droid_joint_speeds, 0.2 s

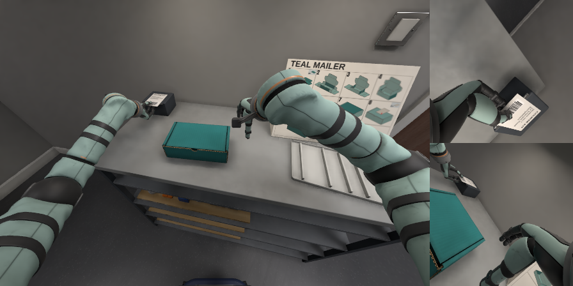R joints 81 47 -39 117 83 -119 101, 565 -88 994, 21 3 -98, 97 13 21, 70, tips 10 -7 104, 17 76 105, 3 76 105. L joints 66 40 -18 63 61 -64 -158, 803 297 915, 98 -19 0, 0 0 100, 2, tips 13 -30 105, 18 -45 106, 4 -45 105. Torso joints 155. Base. Head 0 31. Camera 212 0 1268, 70 0 -72, 0 -100 0

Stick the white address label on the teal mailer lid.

[0.00, 0.00, 0.00, 0.00, 0.00, 0.00, 0.00, 0.13, 0.000, 0.000, 0.000, 0.000, 0.000, 0.000, 0.000, 0.000, 0.000, 0.00, 0.00, 0.00, 0.00, 0.00, 0.00, 0.00, 1.00, 0.000, -0.019, 0.003, 0.000, 0.000, 0.000, 0.000, 0.009, 0.000, 0.000, 0.000, 0.000, 0.00, 0.00, 0.00]
